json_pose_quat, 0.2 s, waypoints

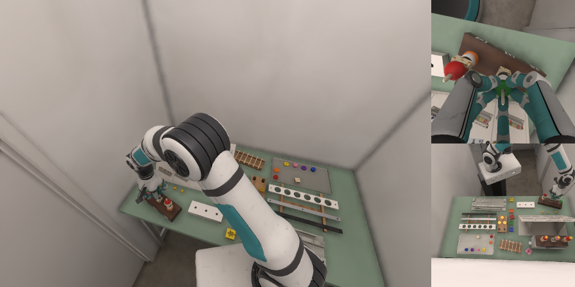R 466 397 125, 0 0 -100, 93 37 0, 23, tips 0 -20 146, 19 -6 146, 12 16 147, -11 16 147, -19 -6 146. Base. Camera 22 179 877, 69 -10 -72, -14 -99 0
{"arm": {"position": [0.466, 0.397, 0.125], "rotation": [0.001, 0.563, 0.826, 0.001], "gripper": 0.023, "thumb": [0.000, -0.020, 0.146], "index": [0.019, -0.006, 0.146], "middle": [0.012, 0.016, 0.147], "ring": [-0.011, 0.016, 0.147], "little": [-0.019, -0.006, 0.146]}, "base": [0.000, 0.000, 0.000]}

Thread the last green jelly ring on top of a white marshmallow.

{"arm": {"position": [0.466, 0.397, 0.124], "gripper": 0.009, "thumb": [0.000, -0.009, 0.141], "index": [0.006, -0.002, 0.138], "middle": [0.001, 0.004, 0.139], "ring": [-0.002, 0.003, 0.139], "little": [-0.006, 0.000, 0.138]}}
